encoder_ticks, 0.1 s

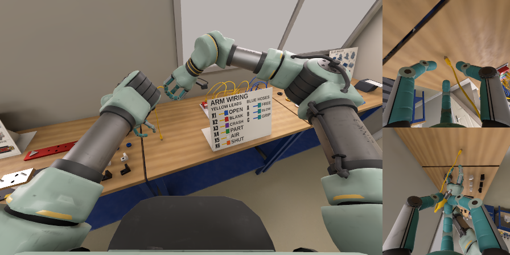R joints 100 17 -87 83 -98 67 70, 590 87 350, 23 60 -77, -93 37 0, 7, tips 0 -15 145, 6 8 142, -6 8 142. L joints 98 -16 126 80 70 87 -79, 598 239 109, 17 -37 -91, 97 24 8, 45, tips 0 31 147, 27 -15 147, -26 -15 147. Torso joints 457. Base. Head 0 46. Camera 109 0 643, 69 0 -72, 0 -100 0
3188,2243,1055,2994,933,2805,2845,7,0,-15,145,6,8,142,-6,8,142,3165,1867,3483,2959,2846,3041,1154,45,0,31,147,27,-15,147,-26,-15,147,457,0,0,2048,2049,2570

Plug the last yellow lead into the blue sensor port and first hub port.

3187,2243,1056,2994,933,2805,2844,6,0,8,133,-11,-7,127,10,-6,129,3118,1866,3482,2880,2837,3042,1208,45,0,31,147,27,-15,147,-27,-15,147,457,0,0,2048,2049,2570
